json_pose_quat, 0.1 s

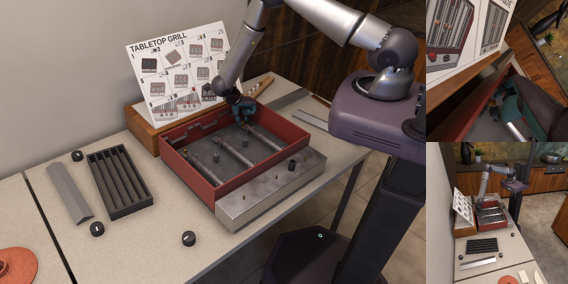R 491 -82 63, -17 0 -99, -16 -99 3, 12, tips 15 28 125, 15 65 126, 6 44 74, -10 41 65, -22 40 59. Base. Camera 57 907 833, 39 -67 -64, -86 -51 1
{"arm": {"position": [0.491, -0.082, 0.063], "rotation": [0.008, 0.993, -0.083, -0.083], "gripper": 0.012, "thumb": [0.015, 0.028, 0.125], "index": [0.015, 0.065, 0.126], "middle": [0.006, 0.044, 0.074], "ring": [-0.010, 0.041, 0.065], "little": [-0.022, 0.040, 0.059]}, "base": [0.000, 0.000, 0.000]}

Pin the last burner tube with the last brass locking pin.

{"arm": {"position": [0.491, -0.083, 0.077], "gripper": 0.011, "middle": [0.006, 0.044, 0.073], "ring": [-0.010, 0.040, 0.066], "little": [-0.021, 0.039, 0.060]}}
